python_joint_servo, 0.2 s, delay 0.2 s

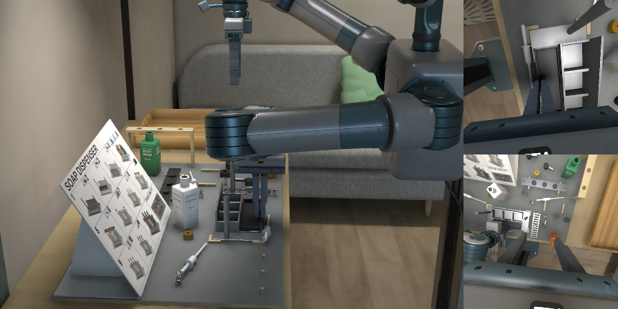R joints 117 42 -89 109 -65 100 -110, 518 -201 1188, 0 0 -100, 0 -100 0, 70. L joints 90 16 -104 120 -97 78 15, 443 -1 875, 0 0 -100, 100 0 0, 5. Torso joints 703. Base. Camera 406 1586 1661, 6 -93 -37, -100 -7 -1
right.servo_j([2.042, 0.725, -1.556, 1.909, -1.128, 1.753, -1.913])
right.gripper.move(0.070)
left.servo_j([1.571, 0.274, -1.815, 2.087, -1.691, 1.362, 0.255])
left.gripper.move(0.005)
torso.move(0.703)
base.move(0.000, 0.000, 0.000)

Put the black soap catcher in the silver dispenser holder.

left.servo_j([1.571, 0.269, -1.819, 2.082, -1.688, 1.368, 0.256])
left.gripper.move(0.014)
